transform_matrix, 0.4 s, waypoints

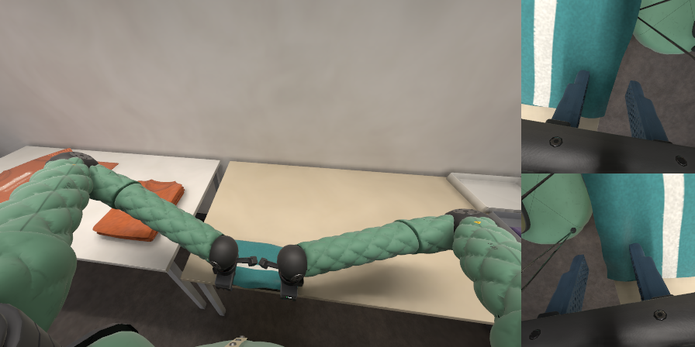R 352 -49 39, -2 0 -100, 100 1 -2, 43. L 351 149 39, -4 0 -100, -100 0 4, 39. Base. Camera 146 12 746, 75 10 -66, 13 -99 0
right matrix: -0.010 1.000 -0.022 0.352 1.000 0.010 -0.002 -0.049 -0.002 -0.022 -1.000 0.039; gripper: 0.043
left matrix: -0.001 -0.999 -0.038 0.351 -1.000 0.001 -0.004 0.149 0.004 0.038 -0.999 0.039; gripper: 0.039
base: 0.000 0.000 0.000

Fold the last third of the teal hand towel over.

right matrix: -0.009 0.994 -0.107 0.354 1.000 0.009 -0.004 -0.049 -0.003 -0.107 -0.994 0.054; gripper: 0.035
left matrix: -0.002 -0.994 -0.108 0.355 -1.000 0.002 0.001 0.149 -0.001 0.108 -0.994 0.055; gripper: 0.035
